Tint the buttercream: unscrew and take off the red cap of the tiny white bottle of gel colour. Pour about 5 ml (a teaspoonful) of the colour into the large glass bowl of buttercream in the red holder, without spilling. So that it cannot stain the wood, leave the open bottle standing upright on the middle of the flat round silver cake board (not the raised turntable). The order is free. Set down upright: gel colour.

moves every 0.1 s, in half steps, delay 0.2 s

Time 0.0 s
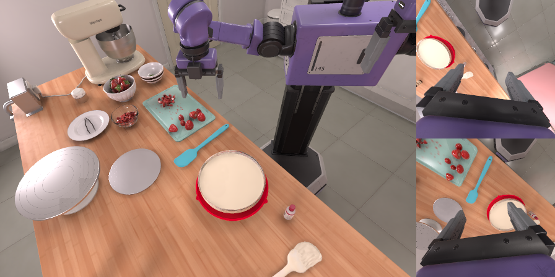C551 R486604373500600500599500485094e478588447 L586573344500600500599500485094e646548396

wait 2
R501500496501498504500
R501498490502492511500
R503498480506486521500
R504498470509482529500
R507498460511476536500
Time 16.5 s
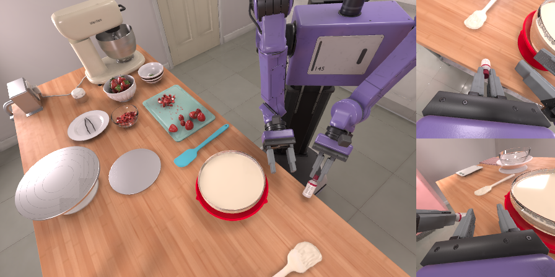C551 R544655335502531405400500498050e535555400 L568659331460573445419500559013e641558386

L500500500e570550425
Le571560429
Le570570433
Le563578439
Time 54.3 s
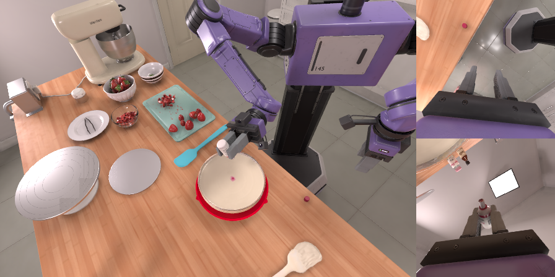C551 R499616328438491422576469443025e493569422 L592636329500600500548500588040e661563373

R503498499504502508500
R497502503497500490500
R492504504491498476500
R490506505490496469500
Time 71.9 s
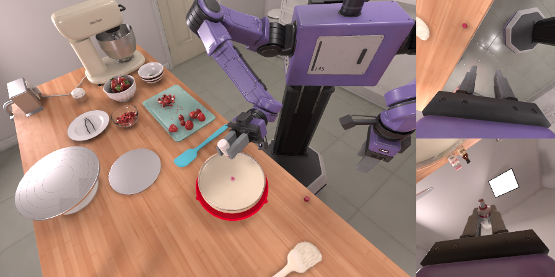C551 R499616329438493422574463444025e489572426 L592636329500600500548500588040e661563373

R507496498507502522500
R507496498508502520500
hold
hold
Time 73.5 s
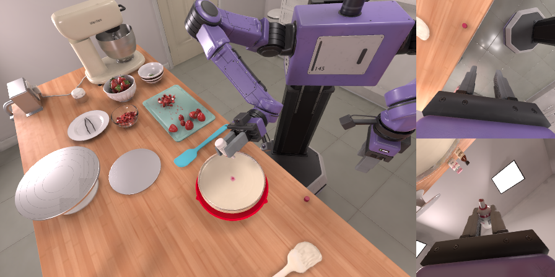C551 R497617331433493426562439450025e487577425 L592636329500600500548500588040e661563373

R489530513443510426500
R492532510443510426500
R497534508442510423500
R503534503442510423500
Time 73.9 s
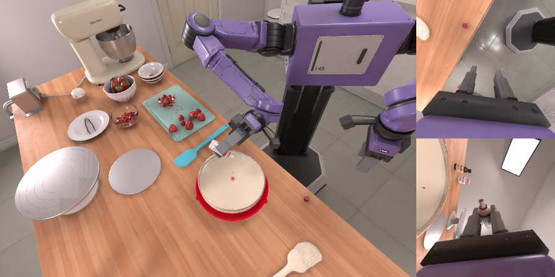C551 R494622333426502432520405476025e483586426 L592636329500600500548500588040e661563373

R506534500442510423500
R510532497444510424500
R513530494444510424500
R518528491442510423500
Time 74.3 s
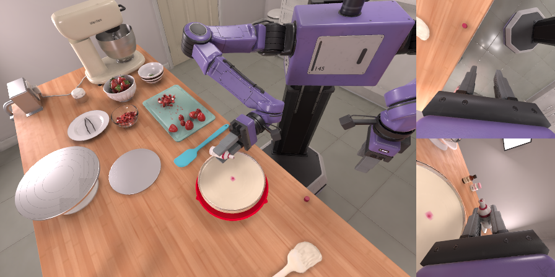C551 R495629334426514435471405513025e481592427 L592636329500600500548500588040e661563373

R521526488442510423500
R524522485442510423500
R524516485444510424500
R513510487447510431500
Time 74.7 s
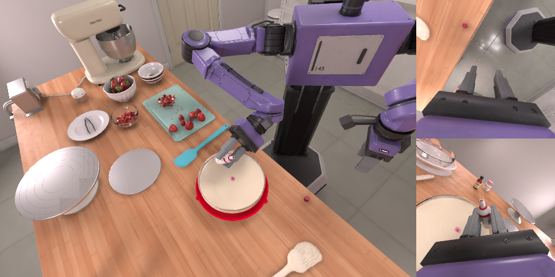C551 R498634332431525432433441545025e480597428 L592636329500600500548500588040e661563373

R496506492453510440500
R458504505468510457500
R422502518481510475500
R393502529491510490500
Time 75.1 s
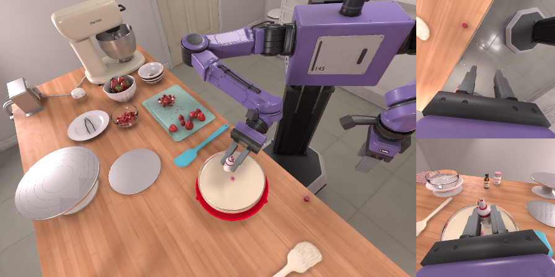C551 R499636330439531427422490562025e478601432 L592636329500600500548500588040e661563373

R379500533497510497500
R374500535500510500500
R374500535500512500500
R374502535499512502500
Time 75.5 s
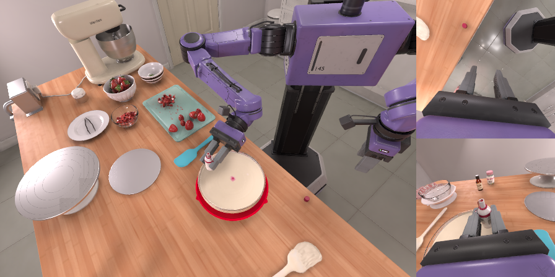C551 R480636335436531430426500567025e476607449 L591636329500600500548500588040e661563373

R374502535499512502500
R373500537500510500500
R373500537500510500500
R373500537500510500500
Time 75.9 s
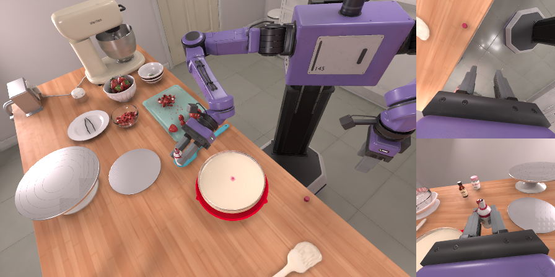C551 R456637341431531434431499572025e477612460 L592636329500600500548500588040e661563373

R374500535499510502500e505504523
R376500536499510502500
R378504534500510500500
R395520529500510500500
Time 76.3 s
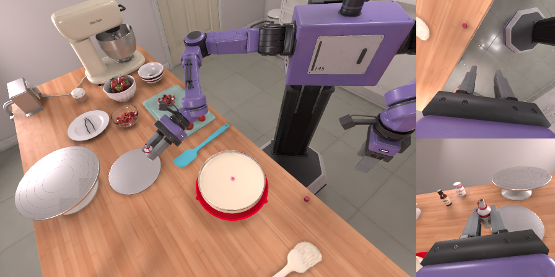C551 R433637347427531439435499576025e478613465 L592636329500600500548500588040e661563373

R416542524500508500500
R449574514
R477592507
R496586501
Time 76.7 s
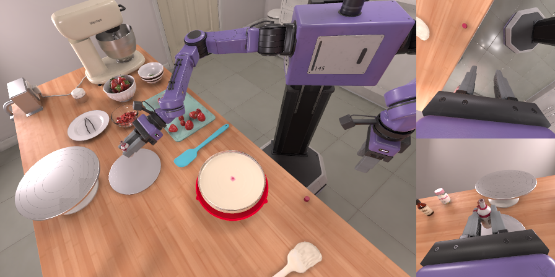C551 R414642353424531443440500580025e478613464 L591636329500600500548500588040e661563373

R502564501500500500500
R502534501
R502514501
hold
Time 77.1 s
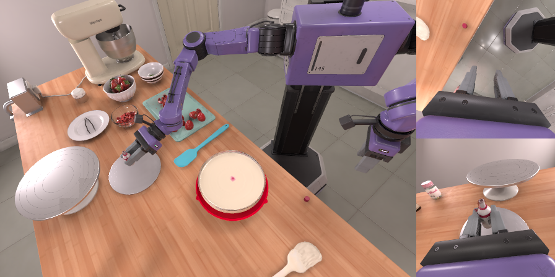C551 R412656353424531443440499580025e477613461 L591636329500600500548500588040e661563373

hold
hold
hold
hold
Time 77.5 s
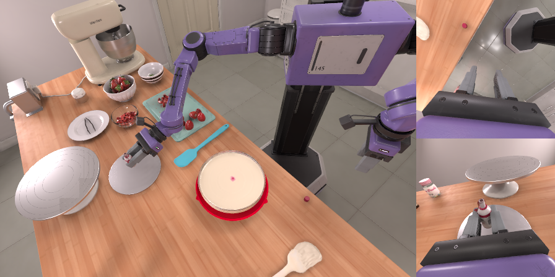C551 R412657353424531443440500580025e477613460 L592636329500600500548500588040e661563373

hold
hold
hold
hold
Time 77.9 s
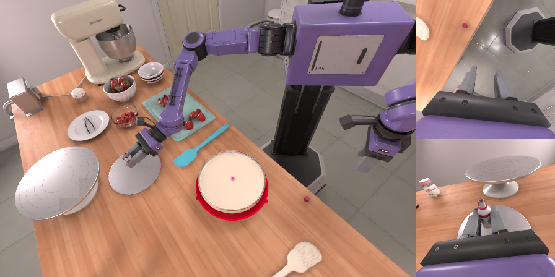C551 R412657353424531443440500580025e477613460 L592636329500600500548500588040e661563373

hold
R497506501
R495514502
R493526502
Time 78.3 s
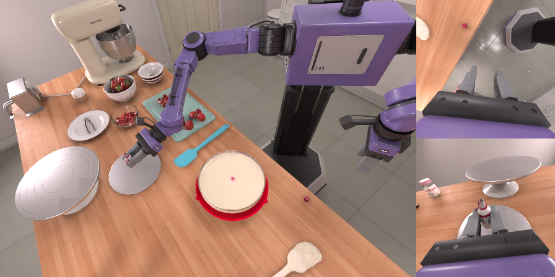C551 R412657353424531443440500580025e477613460 L592636329500600500548500588040e661563373

R492532504
R492534504
R495530502
R497522501
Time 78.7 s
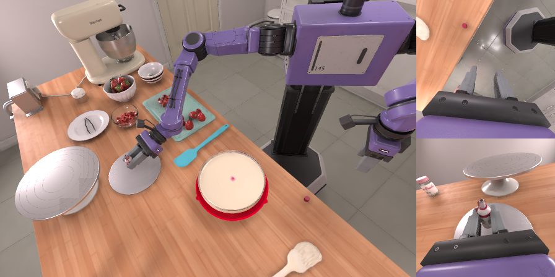C551 R411662354424531443440500580025e477612458 L592636329500600500548500588040e661563373

R500514500
hold
hold
hold
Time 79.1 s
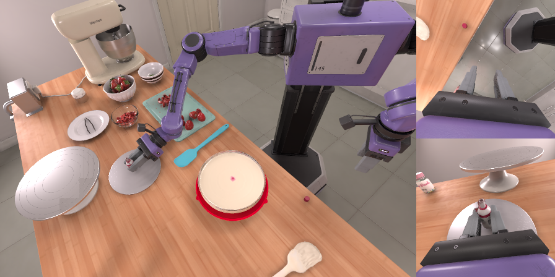C551 R410666354424531443440500580025e476612456 L592636329500600500548500588040e661563373

R499500502500502500515
R500500500500502500503
R500500500500500500515
hold
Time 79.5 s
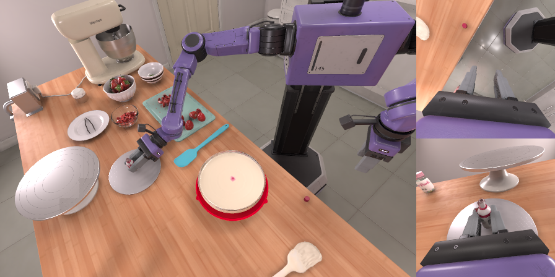C551 R410666354423531444441500580040e476612456 L592636329500600500548500588040e661563373

hold
hold
R502498501500500500513
hold
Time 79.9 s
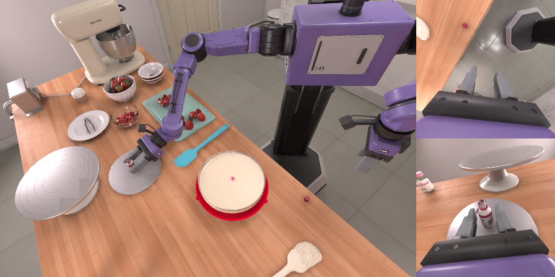C551 R410666354424531443440500580042e476612456 L592636329500600500548500588040e661563373

R502498501
R507494504
R515488512
R527476520
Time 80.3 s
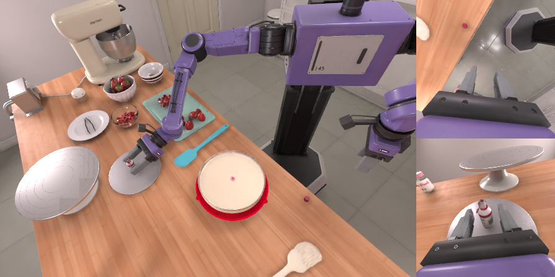C551 R410666354424531443440500580055e476612457 L592636329500600500548500588040e661563373

R537464528
R542448531
R542432531e517512561
R534412524
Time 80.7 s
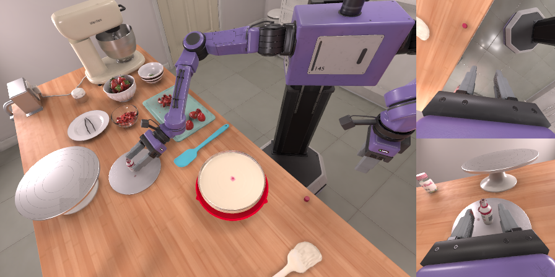C551 R415661358424531443440500580055e478615466 L591636329500600500548500588040e661563373

R527400520
R523394514
R519400513
R516420510
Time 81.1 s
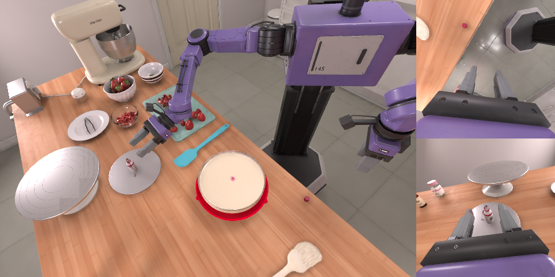C551 R422645362424531443440500580055e481616475 L592636329500600500548500588040e661564373

R510444508
R505472504
hold
R500498500
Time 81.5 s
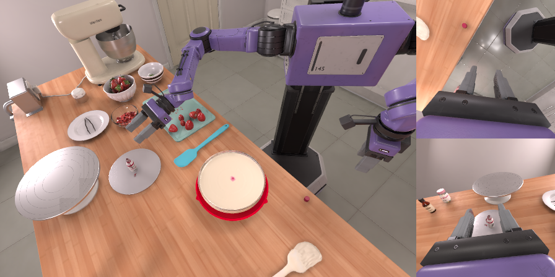C551 R424631364424531443440500580055e482616478 L592636329500600500548500588040e661564373

hold
hold
hold
hold
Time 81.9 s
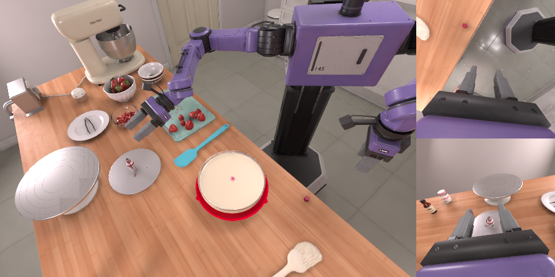C551 R424631364424531443440500580055e482616478 L591636329500600500548500588040e661564373

hold
hold
hold
hold
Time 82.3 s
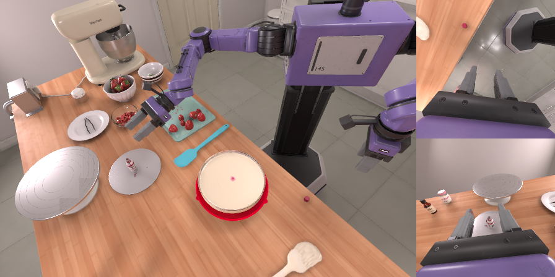C551 R424631364424531443440500580055e482616478 L592636329500600500548500588040e661564373

hold
hold
hold
hold
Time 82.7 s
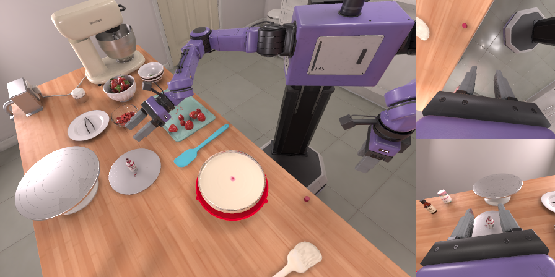C551 R424631364424531443440500580055e482616478 L592636329500600500548500588040e661564373

hold
hold
hold
hold
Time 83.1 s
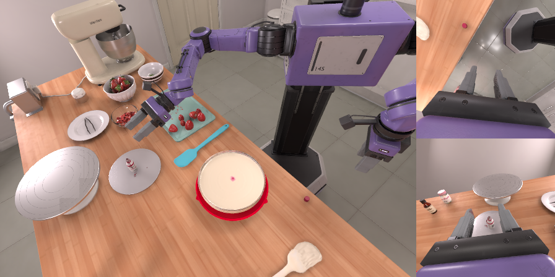C551 R424631364424531443440500580055e482616478 L592636329500600500548500588040e661564373

hold
hold
hold
hold
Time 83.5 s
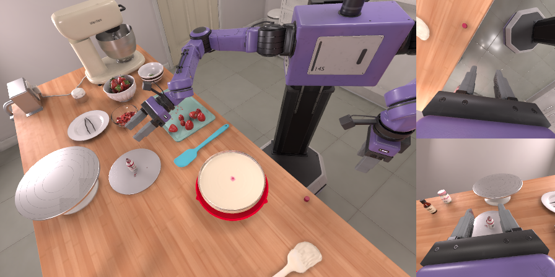C551 R424631364424531443440500580055e482616478 L592636329500600500548500588040e661564373

hold
hold
hold
hold
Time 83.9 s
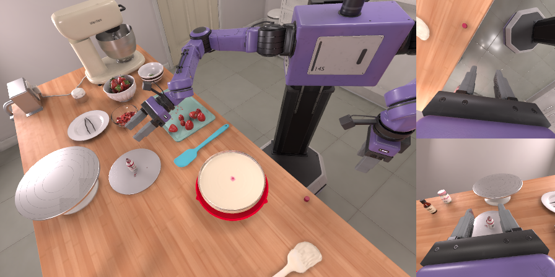C551 R424631364424531443440500580055e482616478 L592636329500600500548500588040e661564373

done
